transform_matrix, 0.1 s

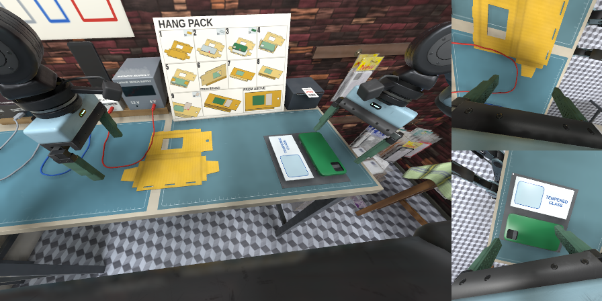R 435 -320 83, -5 26 -96, 89 44 7, 110. L 446 237 101, 0 0 -100, -100 0 0, 110. Base. Head -6 52. Camera 212 -8 370, 61 -7 -79, -11 -99 0
right matrix: -0.444 0.895 -0.054 0.435 0.859 0.442 0.258 -0.320 0.254 0.068 -0.965 0.083; gripper: 0.110
left matrix: 0.003 -1.000 0.004 0.446 -1.000 -0.003 -0.004 0.237 0.004 -0.004 -1.000 0.101; gripper: 0.110
base: 0.000 0.000 0.000
head: -0.106 0.905

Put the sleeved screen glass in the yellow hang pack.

right matrix: -0.723 0.689 -0.059 0.442 0.666 0.717 0.205 -0.283 0.184 0.109 -0.977 0.086
left matrix: 0.003 -1.000 0.003 0.446 -1.000 -0.003 -0.004 0.237 0.004 -0.003 -1.000 0.101
head: -0.106 0.906
